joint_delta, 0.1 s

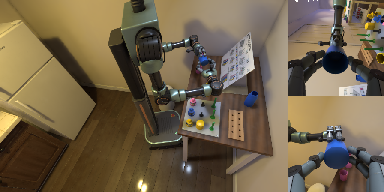R joints -3 1 95 92 -89 1, 401 -10 298, 1 100 1, 100 -1 0, 46, tips 0 -32 146, 12 31 147, -12 31 146. L joints -3 4 95 95 -90 -88, 399 29 298, 0 -100 0, 0 0 -100, 45, tips 0 31 145, 12 -30 146, -12 -32 147. Torso joints 940. Base. Camera 111 -768 994, -16 62 -77, 97 -4 -23

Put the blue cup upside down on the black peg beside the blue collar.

R500500500500500500485t500500500i500499500m500499500 L500500500500500500485t500487497i500510498m500512498 B500500500
